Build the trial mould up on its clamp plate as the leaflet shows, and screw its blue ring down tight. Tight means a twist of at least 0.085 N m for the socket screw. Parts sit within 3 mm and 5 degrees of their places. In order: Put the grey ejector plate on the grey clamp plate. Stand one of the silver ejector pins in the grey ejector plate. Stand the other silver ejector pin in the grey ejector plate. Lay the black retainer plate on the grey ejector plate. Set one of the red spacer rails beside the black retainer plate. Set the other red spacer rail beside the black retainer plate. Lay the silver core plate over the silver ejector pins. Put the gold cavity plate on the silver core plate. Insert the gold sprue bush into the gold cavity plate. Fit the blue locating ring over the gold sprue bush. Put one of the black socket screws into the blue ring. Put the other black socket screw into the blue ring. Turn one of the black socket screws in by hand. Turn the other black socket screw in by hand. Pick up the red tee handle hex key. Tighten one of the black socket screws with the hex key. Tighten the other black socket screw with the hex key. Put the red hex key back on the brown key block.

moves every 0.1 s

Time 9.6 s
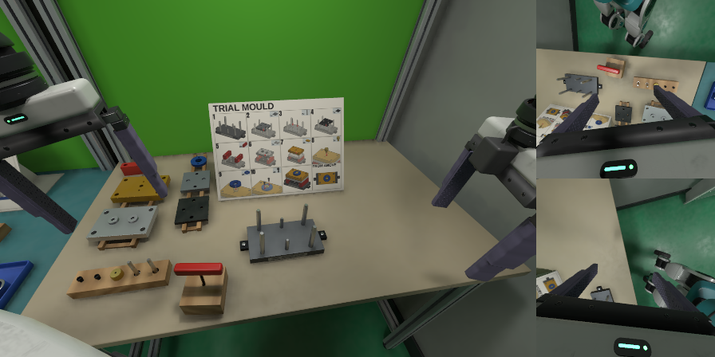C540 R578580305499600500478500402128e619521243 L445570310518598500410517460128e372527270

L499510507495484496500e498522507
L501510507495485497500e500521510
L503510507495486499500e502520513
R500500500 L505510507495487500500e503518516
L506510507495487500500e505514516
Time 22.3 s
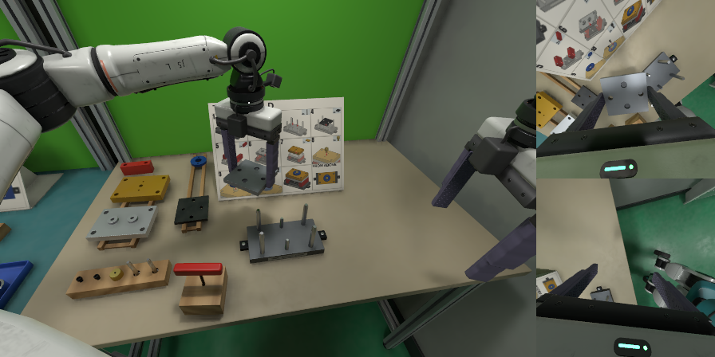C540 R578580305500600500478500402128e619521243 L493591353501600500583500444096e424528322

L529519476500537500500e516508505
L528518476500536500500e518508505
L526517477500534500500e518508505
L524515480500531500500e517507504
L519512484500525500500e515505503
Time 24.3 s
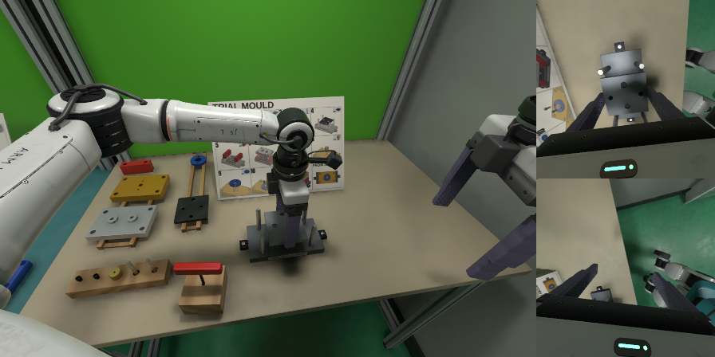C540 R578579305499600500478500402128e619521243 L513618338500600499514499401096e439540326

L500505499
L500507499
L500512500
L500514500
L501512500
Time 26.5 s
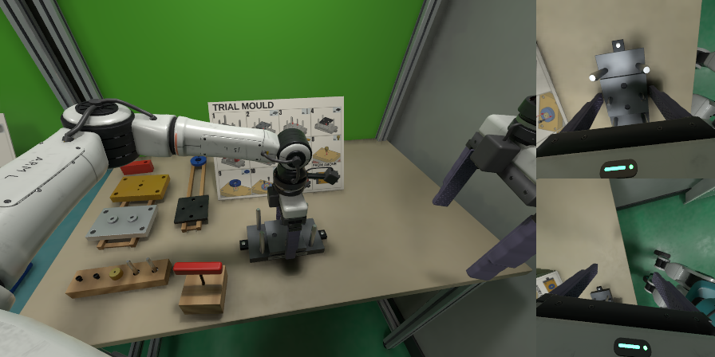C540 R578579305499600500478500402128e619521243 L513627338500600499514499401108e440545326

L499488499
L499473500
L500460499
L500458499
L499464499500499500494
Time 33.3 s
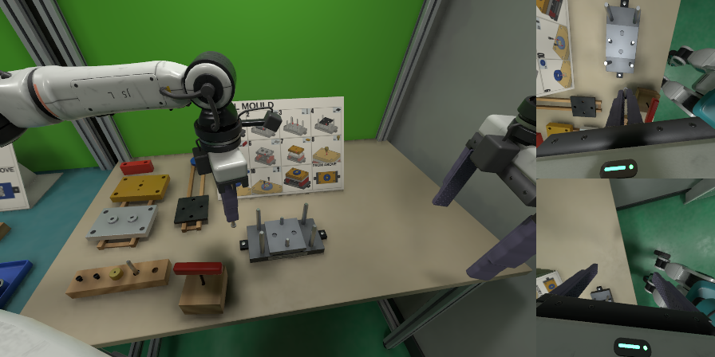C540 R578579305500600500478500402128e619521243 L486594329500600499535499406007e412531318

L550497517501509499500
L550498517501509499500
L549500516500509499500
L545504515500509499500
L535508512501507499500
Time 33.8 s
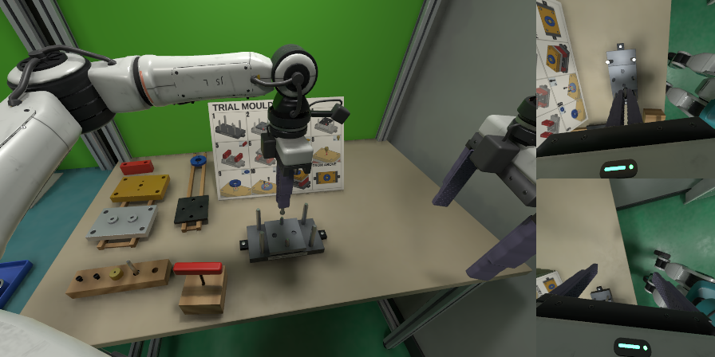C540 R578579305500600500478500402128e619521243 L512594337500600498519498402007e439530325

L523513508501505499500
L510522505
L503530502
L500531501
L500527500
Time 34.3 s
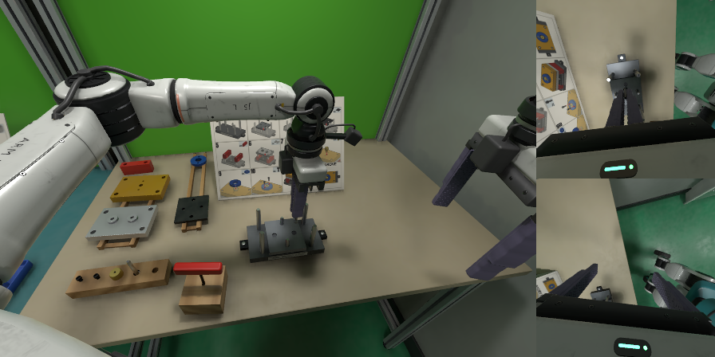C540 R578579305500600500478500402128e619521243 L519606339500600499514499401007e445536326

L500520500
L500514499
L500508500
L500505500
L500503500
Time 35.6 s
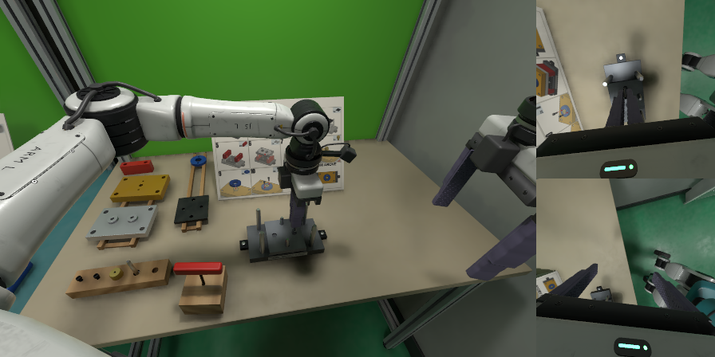C540 R578579305499600500478500402128e619521243 L519614339500600499514499401007e445540326

L500505500
L500505500
L500505501
L500505501
L500505500
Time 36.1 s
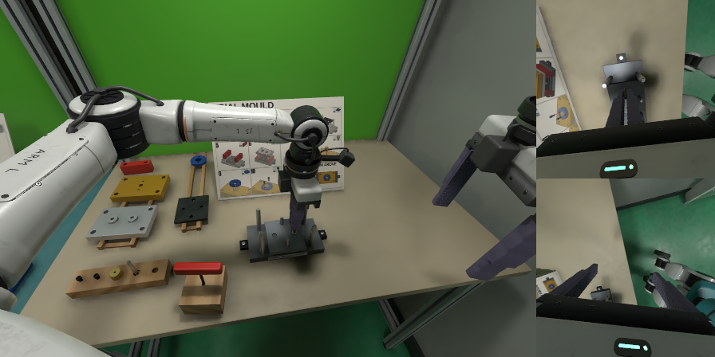C540 R578579305499600500478500402128e619521243 L519617339500600499514499401007e445542326

hold
hold
hold
L500500500
hold
hold
hold
L500500500500500500515
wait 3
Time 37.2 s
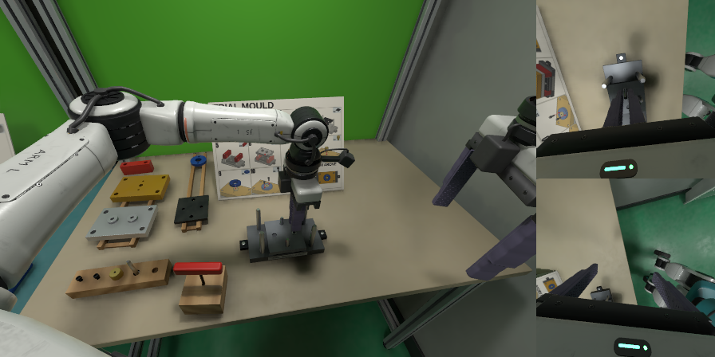C540 R578579305499600500478500402128e619521243 L519617339500600499514499401022e445542326

hold
hold
L500498500
L500491500
L499482500
L500472499
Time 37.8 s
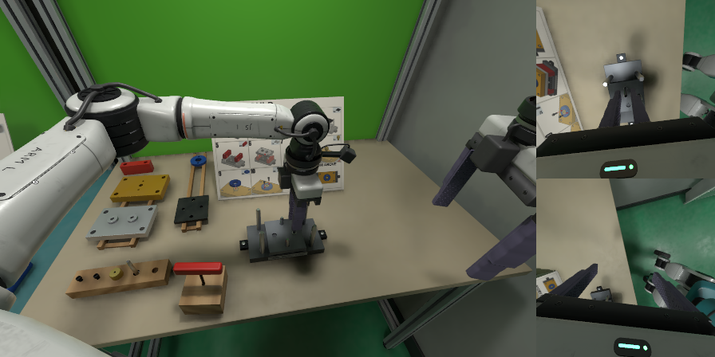C540 R578579305499600500478500402128e619521243 L519613339500600499514499401022e445540326

L497470498500499500500
L489476496500498500500
L477485493500496500504
L462492490500494500500
L452497488500492500500
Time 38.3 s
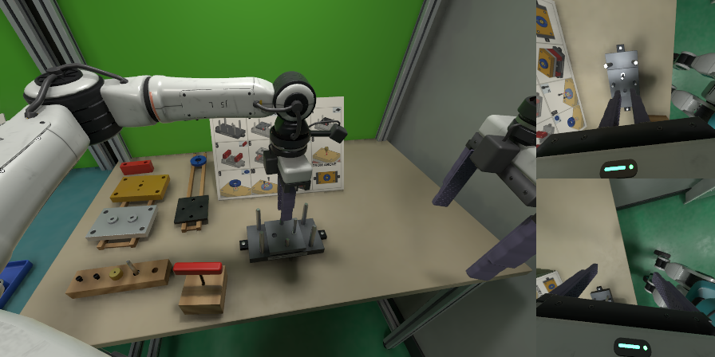C540 R578579305499600500478500402128e619521243 L509602336501600500520500402023e434535325

L449501487500491500500
L448503486499492501500
L448503485499492501500
L448503485499491501500
L448504484499491501500
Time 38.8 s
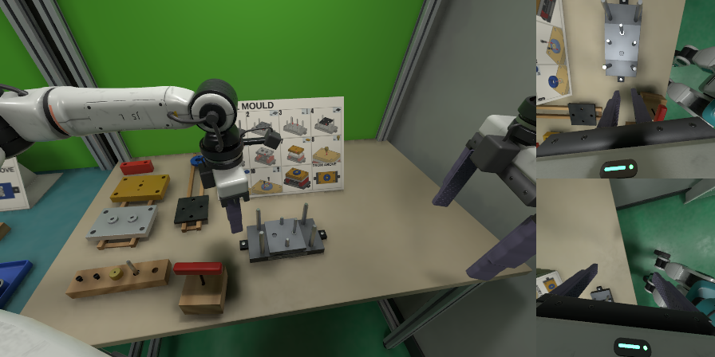C540 R578579305499600500478500402128e619521243 L481603329501600500536500407026e406537316

L449506484499492501500e454504469
L449506485499492501500
L449505486499492500504
L449505486500492500500
L450504486500491501500
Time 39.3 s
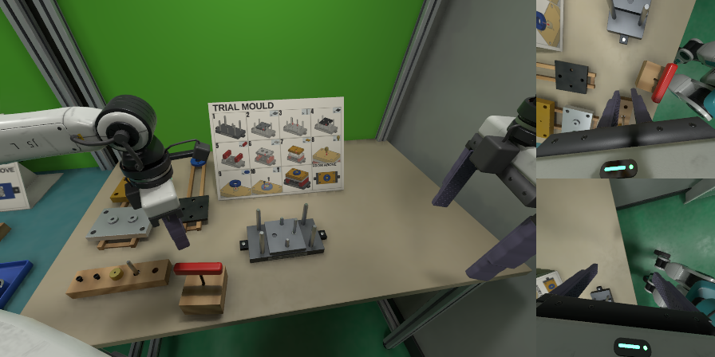C540 R578580305499600500478500402128e619521243 L453606321502600500550499413026e381541294

L451503485499492501500
L456503486499493501504
L465503490500494501500
L474502493500496501497
L482501495499497501500
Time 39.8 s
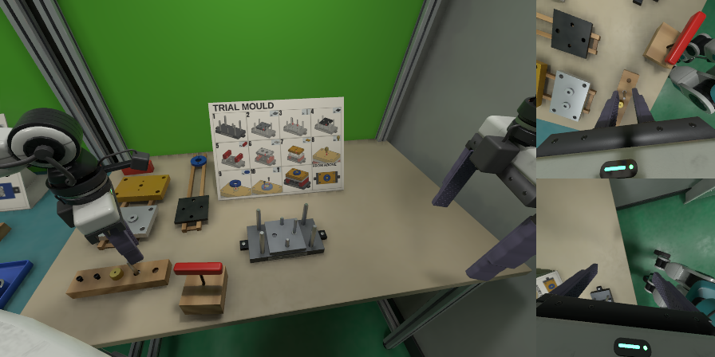C540 R578580305499600500478500402128e619521243 L432608314501600500560500420031e370545271

L488501496e497505489
L493501498500499501507
L496500499
hold
hold
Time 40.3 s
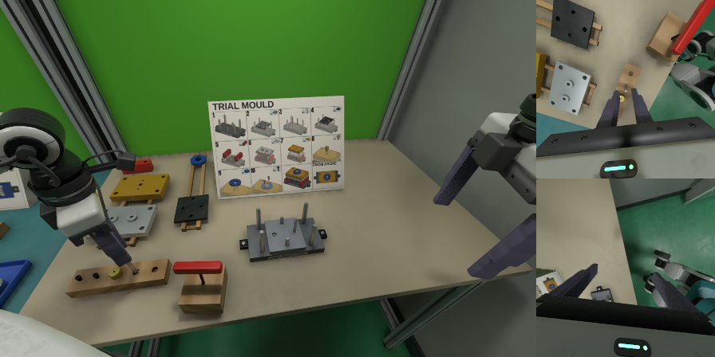C540 R578579305500600500478500402128e619520243 L428607313500600500562500421028e369545267

L500500500
hold
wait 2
L500507500
L499515500
L499519500500500499500
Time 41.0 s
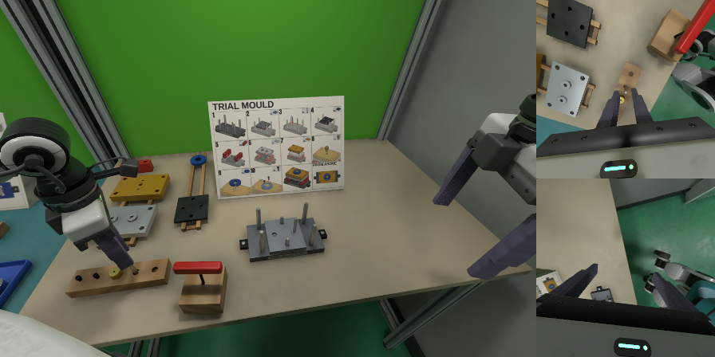C540 R578579305499600500478500402128e619520243 L427611313500600500562500421028e369545266

L499519499
L499517500
L500513500
L501508501
L501505500
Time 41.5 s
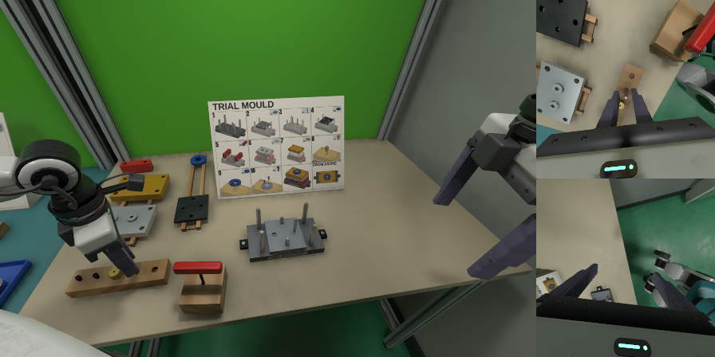C540 R578579305499600500478500402128e619520243 L427618313501600500562499421028e368545266

L500503500
hold
hold
L500499500500500500472
hold
L500500500
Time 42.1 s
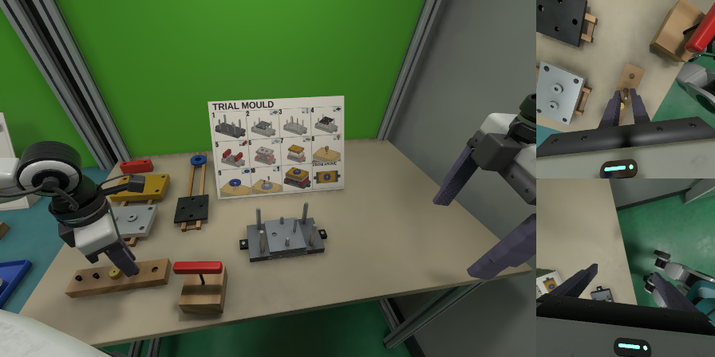C540 R578579305499600500478500402128e619520243 L427619313501600500562499421011e368545266

hold
hold
hold
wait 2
L500492500
L502482501
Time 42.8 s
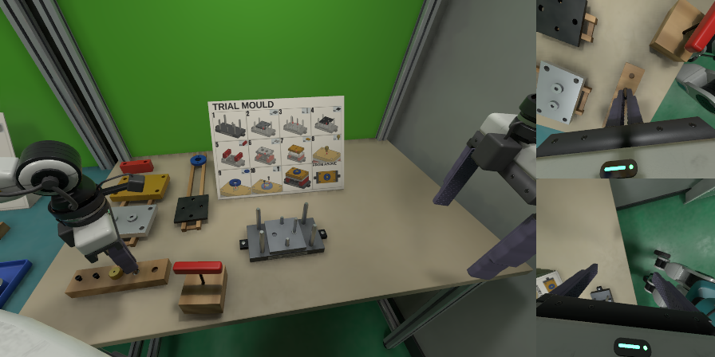C540 R578579305499600500478500402128e619520243 L427618313501600500562499421007e368545266

L510473504500502500500
L522468507500504500500
L535471510499506501500
L544478513499508500500
L550485515500510500500e530486556
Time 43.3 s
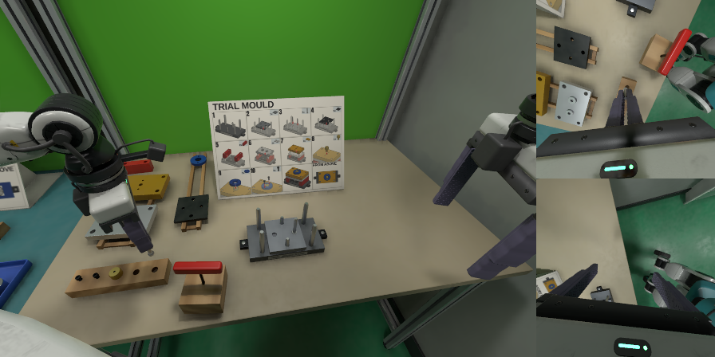C540 R578579305500600500478500402128e619520243 L442603317501600500554499416007e375543284

L552489515500510500500e534483553
L553492516500510499500e540484549
L554493517500510499500
L553493517501510499500
L552493516501510499500
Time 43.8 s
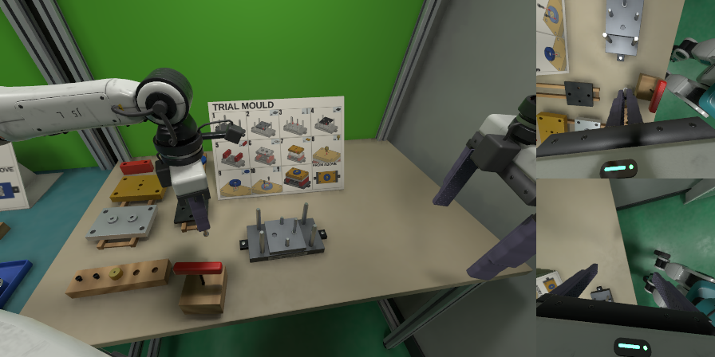C540 R578579305500600500478500402128e619521243 L471598326500600499537499407007e398535310

L551493516501510499500
L551492516500510499500
L550493516500510499500
L548495516501509499500
L540501513501507499500e538496510
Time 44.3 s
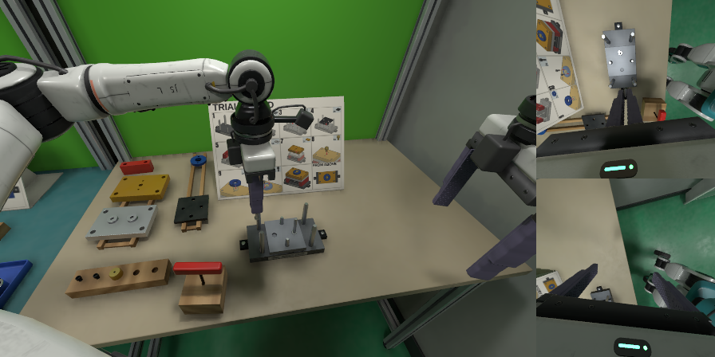C540 R578579305500600500478500402128e619521243 L498595335500600499520499402007e424532323

L528509509501506499500
L514520505
L503529501
L499531500
L499528501
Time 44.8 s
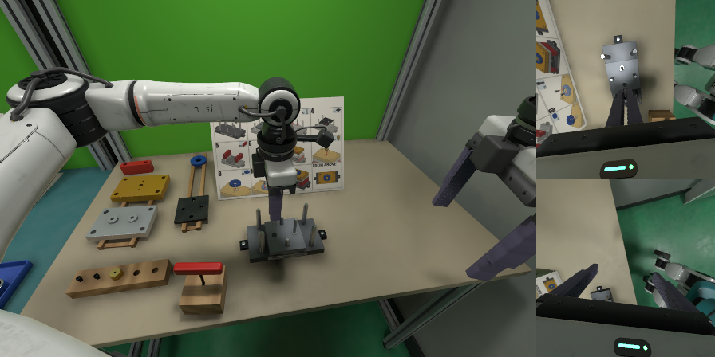C540 R578580305500600500478500402128e619521243 L506606337501600499514499401007e432536325

L500521501500500500500
L500514501
L500509501
L500506501
hold
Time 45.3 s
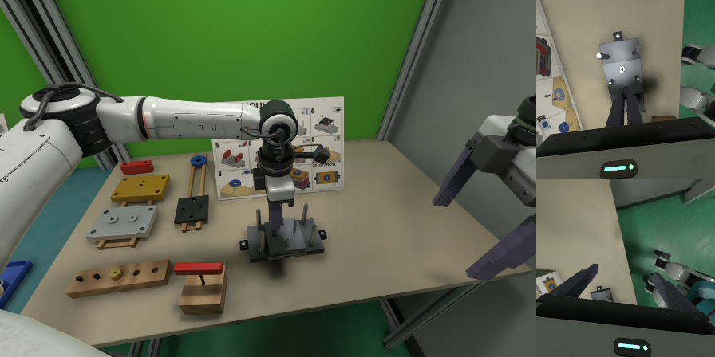C540 R578580305499600500478500402128e619521243 L506614337501600499514499401007e432540325

hold
hold
L500501500
L501502500
L501504500
L500505500
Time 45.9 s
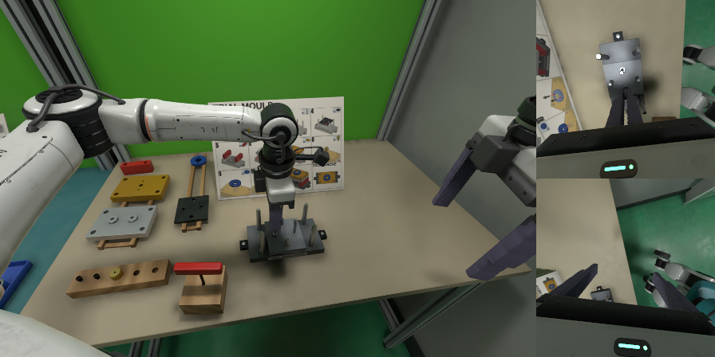C540 R578580305499600500478500402128e619521243 L506615337501600499514499401007e432541325

L500505500
L499505500
L500505500
L500505500
L500503500
L500503500
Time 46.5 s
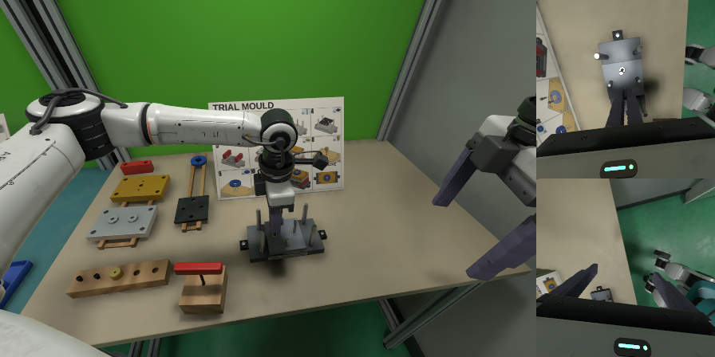C540 R578580305499600500478500402128e619521243 L506617337501600499514499401007e432542326

hold
hold
L500500500
hold
hold
hold
L500500500500500500515
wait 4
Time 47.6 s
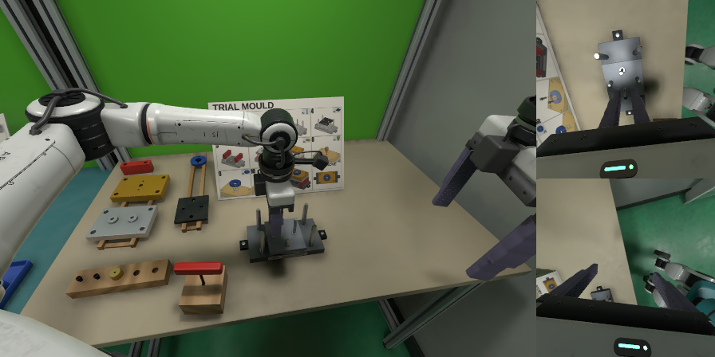C540 R578579305499600500478500402128e619521243 L506617337501600499514499401022e432542325

hold
L500498500
L500492501
L500482501
L500469501
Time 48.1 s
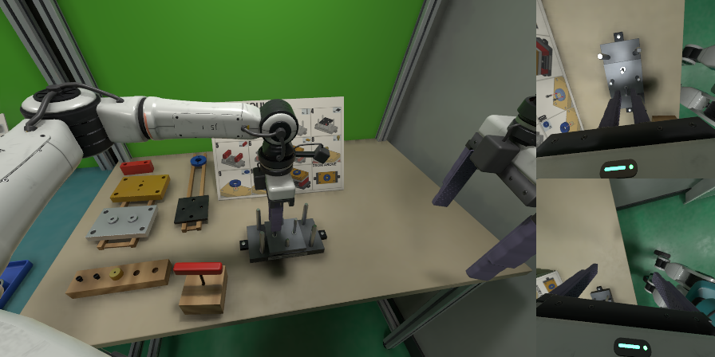C540 R578580305499600500478500402128e619521243 L506612338501600499514499401022e432540325

L497463503500500500507
L489469507
L478481510500500500523
L466494514
L457505517500499501515
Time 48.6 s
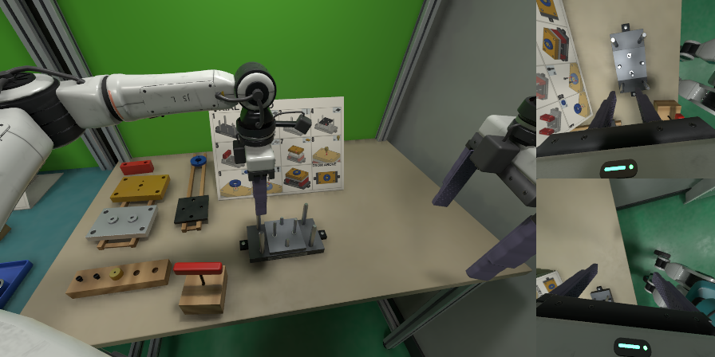C540 R578580305499600500478500402128e619521243 L495601343501600500515500401055e424535323

L454514518
L454518518499500500515
L454520518500500500500
L454520518500499500515e471505485
L455520518
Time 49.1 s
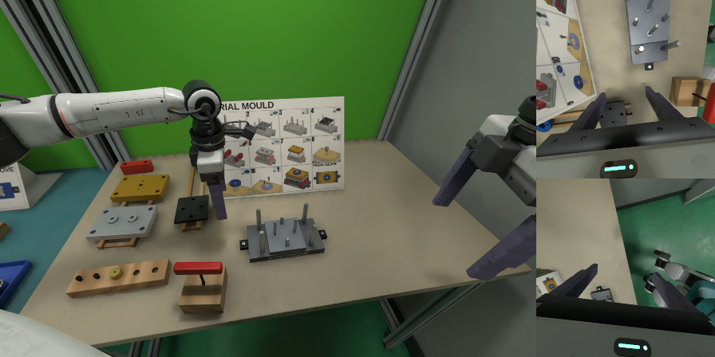C540 R578579305499600500478500402128e619520243 L469610353501600499516499401090e405539316

L457518519500500500514
L459517519
L463515517501499501507
L471512513
L479509510500500500503
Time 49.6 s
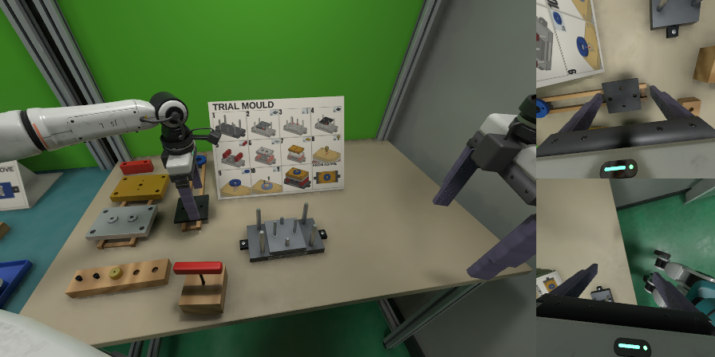C540 R578579305499600500478500402128e619521243 L450618362501600499516499401115e396543310

L485507506500500500500
L490504504
L494502503
L496501502
L498501501
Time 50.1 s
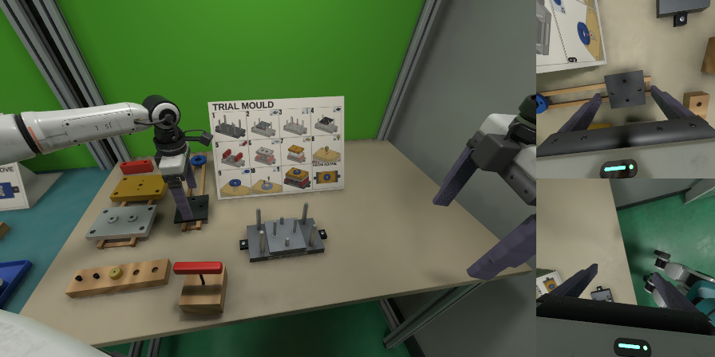C540 R578579305499600500478500402128e619521243 L446620363501600499516499401115e394544308

L500501500500500500504
hold
hold
L500500500500500500497
hold
hold
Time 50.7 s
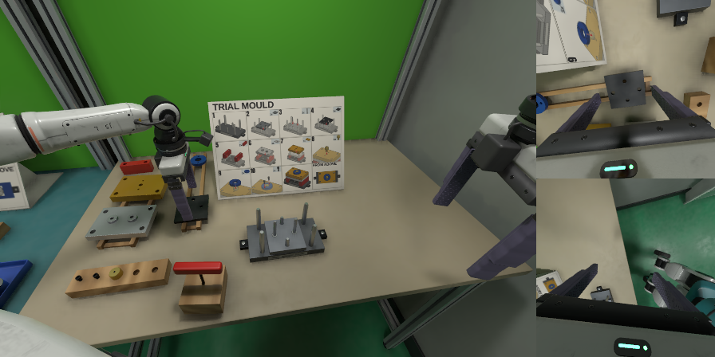C540 R578579305499600500478500402128e619521243 L446620363501600499516499401119e394544308

L500507500
L500513500
L500515499
L500513500
L500510500
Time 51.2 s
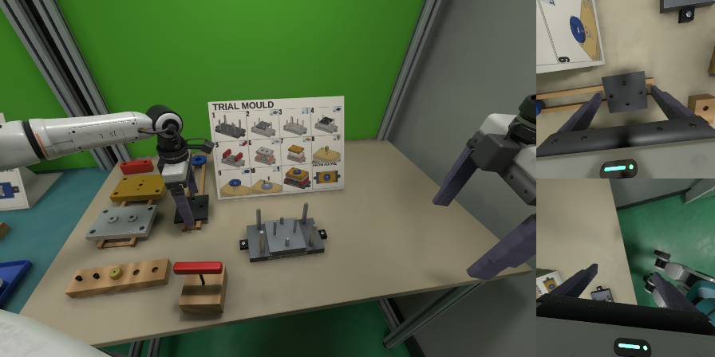C540 R578579305499600500478500402128e619521243 L446626363501600499516499401116e395545309

L500506500
hold
hold
L500500500500500500460
L500500500500500500460
L500500500500500501460
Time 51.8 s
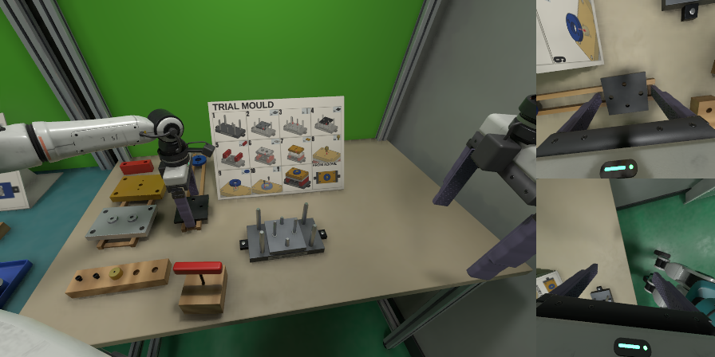C540 R578579305499600500478500402128e619521243 L446628363501600499516499401111e395546309

L500500500500500500460
L500500500500500500490
L500500500500500500490
L500500500500500500490
hold
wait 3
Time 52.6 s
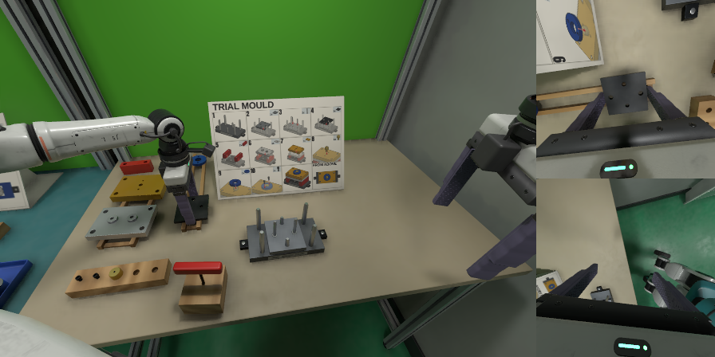C540 R578579305499600500478500402128e619521243 L446628363501600499516499401096e395546309

L500491500
L501481500
L507464499e499487500
L514453494e502484501
L527454491e509485507
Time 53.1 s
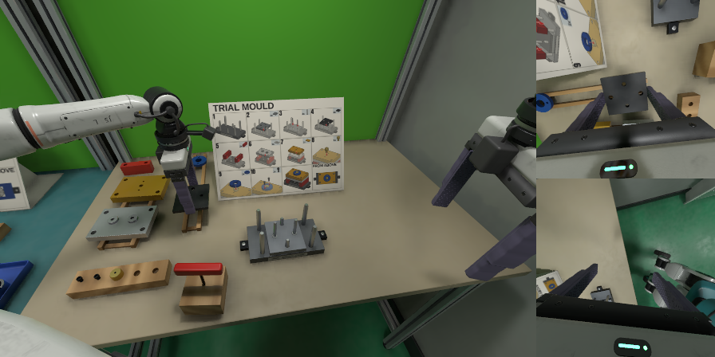C540 R578580305500600500478500402128e619521243 L450613362501600499517499401096e395542309

L538464487e515489511
L546475483e522491515
L550484480500501500500e525493516
L552489480e529494517
L553492481e533494517
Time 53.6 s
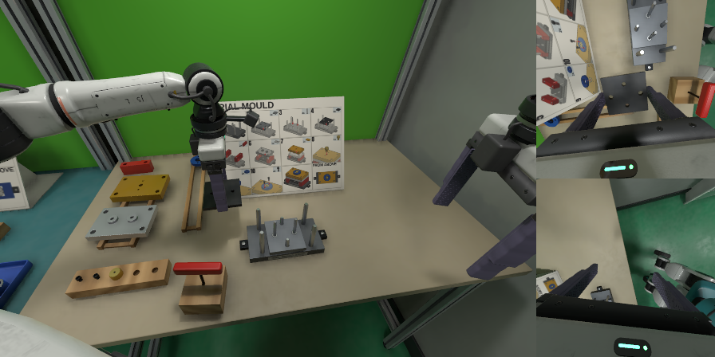C540 R578579305500600500478500402128e619520243 L476603352500600499516499401096e407537317

L553495481e535495516
L553494481500501500500e538495515
L552495481e540495513
L549498481e540497510
L542500484e535499507
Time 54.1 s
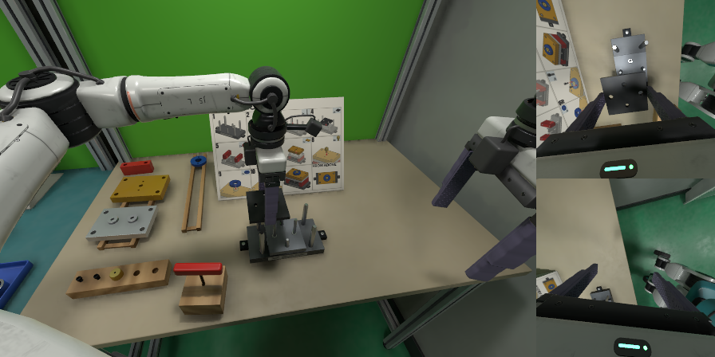C540 R578580305500600500478500402128e619521243 L504602342500600499515499401096e429535324

L532501488500501499500e527500504
L521502492e517500502
L513504495
L507504498
L502503499
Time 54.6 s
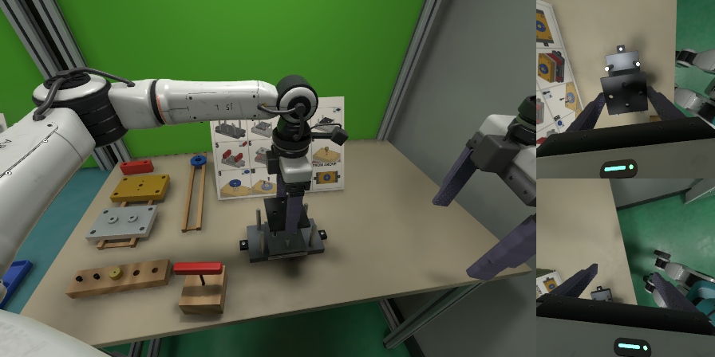C540 R578579305500600500478500402128e619521243 L513605339500600499514499401096e438536326

L500500500
hold
hold
L501504499
L501510498
L501512497
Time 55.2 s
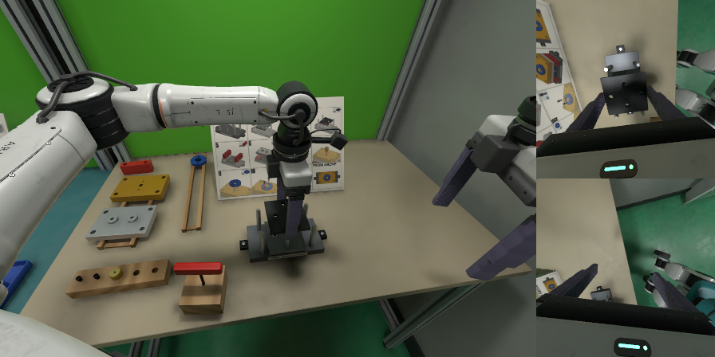C540 R578579305499600500478500402128e619521243 L513607338500600499514499401096e439537326

L500510499
L500507500
L500507500
L500509500
L499511500
